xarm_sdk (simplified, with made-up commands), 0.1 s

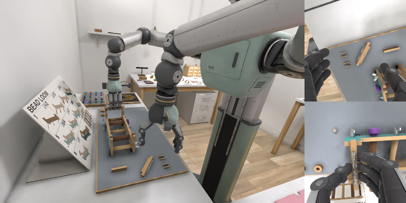R 565 -261 123, 0 8 -100, 5 100 8, 6, tips 0 -13 144, 23 11 146, 0 10 146, -23 10 146. L 499 126 150, 0 0 -100, 89 -45 0, 97, tips 0 58 145, 23 -57 147, 0 -57 147, -23 -57 146. Camera 720 466 456, -43 -82 -37, -90 43 9
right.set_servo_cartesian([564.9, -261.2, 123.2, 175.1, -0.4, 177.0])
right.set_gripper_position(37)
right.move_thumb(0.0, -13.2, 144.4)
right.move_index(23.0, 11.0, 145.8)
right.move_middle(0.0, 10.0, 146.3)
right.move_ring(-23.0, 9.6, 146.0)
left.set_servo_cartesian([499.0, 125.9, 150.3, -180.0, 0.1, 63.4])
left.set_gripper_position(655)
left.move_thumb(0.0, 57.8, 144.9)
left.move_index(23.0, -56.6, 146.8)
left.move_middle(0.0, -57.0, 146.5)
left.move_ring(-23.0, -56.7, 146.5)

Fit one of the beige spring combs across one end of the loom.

right.set_servo_cartesian([565.2, -261.3, 119.2, 175.5, -0.8, 176.5])
right.set_gripper_position(0)
right.move_thumb(0.0, -3.6, 140.1)
right.move_index(23.0, 6.9, 144.4)
right.move_middle(0.0, 4.3, 144.3)
right.move_ring(-23.0, 5.7, 144.5)
left.set_servo_cartesian([499.1, 126.0, 150.2, -180.0, 0.2, 63.4])
left.set_gripper_position(652)
left.move_thumb(0.0, 57.8, 144.8)
left.move_index(23.0, -56.5, 146.1)
left.move_middle(0.0, -56.7, 146.5)
left.move_ring(-23.0, -56.3, 146.8)
